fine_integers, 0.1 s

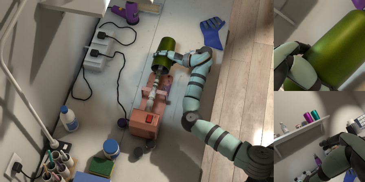R 497 -115 308, 33 94 -5, 91 -30 29, 81, tips 13 -10 103, 18 89 104, 3 89 105. L 799 260 80, 45 43 -78, -57 -54 -62, 81, tips 13 6 104, 18 -90 103, 4 -88 105. Camera -51 797 1566, 45 -20 -87, -50 -87 -5
49661,-11530,30789,-13781,-13217,-16203,8060,1263,-1025,10333,1783,8897,10428,339,8946,10526,79906,25996,8026,-23029,9838,-3422,8060,1293,649,10374,1792,-8956,10283,365,-8833,10533

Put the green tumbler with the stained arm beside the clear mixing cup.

49638,-11555,30787,-13772,-13214,-16215,8060,1259,-1023,10334,1784,8896,10429,337,8944,10527,79873,25891,9228,-23335,9878,-3904,6763,1043,-3157,10178,1775,-5717,10577,327,-6526,10526
